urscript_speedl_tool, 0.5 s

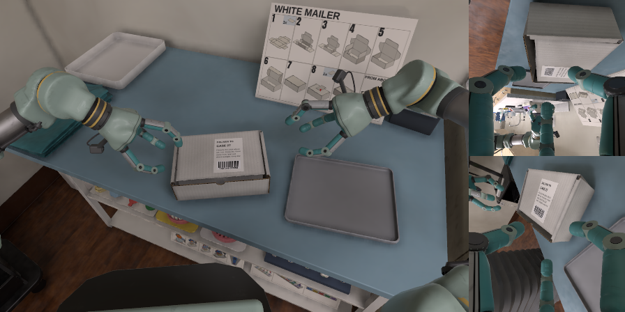R 124 473 470, -81 57 12, 56 82 -12, 66, tips 0 -41 147, 36 21 147, -35 20 146. L -186 487 443, 61 79 8, -50 30 81, 62, tips 0 39 147, 34 -20 147, -34 -20 147. Base. Camera 1511, -4 76 65, 100 6 0

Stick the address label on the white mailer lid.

speedl(in_tool([0.000, -0.001, 0.001, 0.00, 0.00, 0.00]), a=5) # right
rq_move(136) # right
set_thumb([0.000, 0.000, 0.000]) # right
set_index([0.000, 0.000, 0.000]) # right
set_middle([0.000, 0.000, 0.000]) # right
speedl(in_tool([0.064, 0.021, -0.074, 0.00, 0.00, 0.00]), a=5) # left
rq_move(125) # left
set_thumb([0.000, 0.008, 0.000]) # left
set_index([0.008, -0.004, 0.000]) # left
set_middle([-0.006, -0.002, 0.000]) # left
set_base([0.000, 0.000, 0.000])
